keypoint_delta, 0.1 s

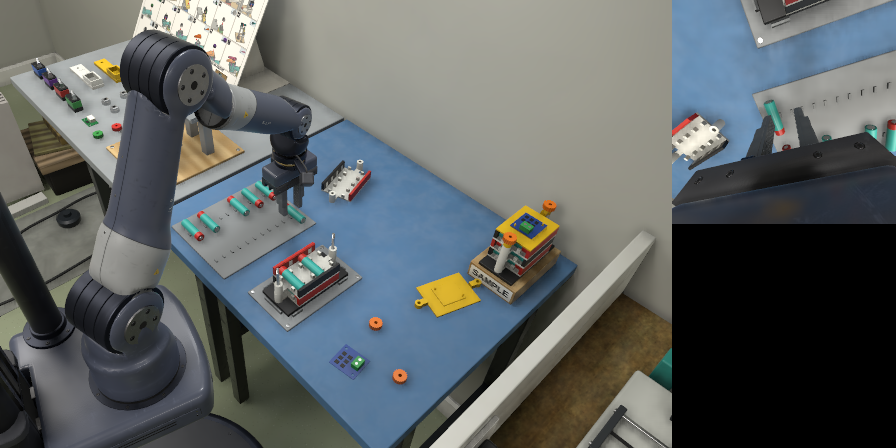R -63 823 899, 0 100 0, -73 0 -68, 31. Base. Camera 878, 3 70 72, 100 -4 0

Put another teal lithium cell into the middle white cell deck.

R504507522501500502501501502 B500500500
